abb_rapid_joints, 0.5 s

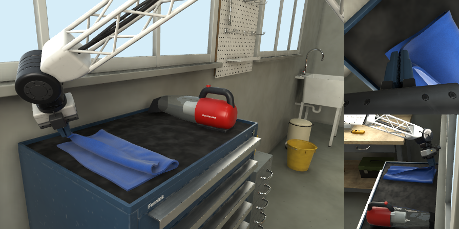R joints -33 19 17 87 -38 60 83, 835 407 1018, 32 -43 -85, -53 -82 22, 3. Camera 191 769 1267, 58 -77 -28, -79 -61 3
MoveAbsJ [-32.8,19.4,17.3,87.1,-37.9,60.1,82.6], vmax, fine, tool0;
g_MoveTo 2.6;

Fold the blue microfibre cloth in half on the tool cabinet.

MoveAbsJ [-32.6,20.6,17.7,86.4,-38.2,59.2,83.1], vmax, fine, tool0;
g_MoveTo 24.6;
